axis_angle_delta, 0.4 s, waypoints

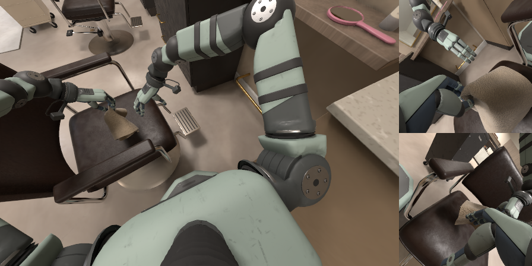R 490 7 176, 0 1 -100, -9 100 1, 81, tips 13 -13 102, 18 90 104, 3 93 103, -11 94 100. L 558 170 181, 1 -1 -100, -10 99 -1, 3, tips 13 -35 103, 16 -52 106, 3 -49 105, -10 -44 102. Camera 110 -26 632, 39 -19 -90, -43 -90 0

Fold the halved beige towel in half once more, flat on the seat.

right position: 0.4 -2.9 0.3; rotation: -0.68 0.63 0.36 0.2; thumb: 0.0 -0.3 -0.2; index: 0.0 0.6 -0.3; middle: 0.0 0.2 -0.1; ring: 0.0 0.3 -0.1
left position: -4.5 -1.2 0.2; rotation: -0.24 0.96 0.11 0.2; gripper: 0.0; thumb: 0.3 -1.4 -0.6; index: 0.0 1.4 -0.5; middle: 0.1 0.4 -0.2; ring: 0.0 0.0 0.0
